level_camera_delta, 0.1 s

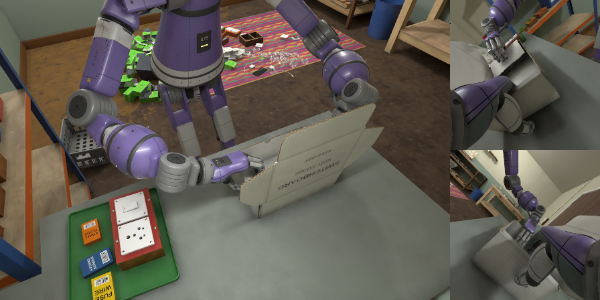R 44 608 452, 50 86 5, 76 -47 46, 48, tips 14 16 124, 21 79 125, 4 78 125, -13 78 122. L 255 658 556, 4 99 -10, 87 1 50, 39, tips 14 -20 124, 21 -74 126, 4 -74 125, -12 -75 121. Base. Camera 677, -2 74 67, 100 3 0

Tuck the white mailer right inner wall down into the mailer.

R501509498489503507499t500500500i500497500m500500500r500500500 L499505501501500499503t500500500i501494500m500500500r500501500 B500500500
